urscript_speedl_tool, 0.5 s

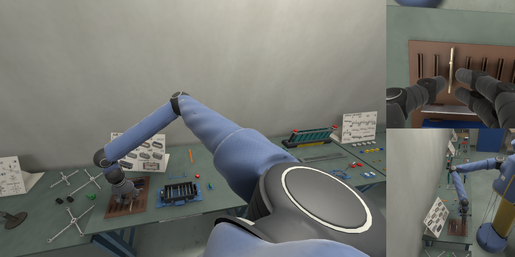R -381 807 373, 1 100 0, -99 1 -16, 12, tips 0 -18 176, 15 16 178, -15 17 178. Base. Camera 875, 0 59 80, 100 0 0

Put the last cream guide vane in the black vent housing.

speedl(in_tool([0.000, -0.002, 0.032, 0.00, 0.00, 0.00]), a=5)
rq_move(236)
set_thumb([0.000, 0.000, 0.000])
set_index([0.000, 0.000, 0.000])
set_middle([0.000, 0.000, 0.000])
set_base([0.000, 0.000, 0.000])
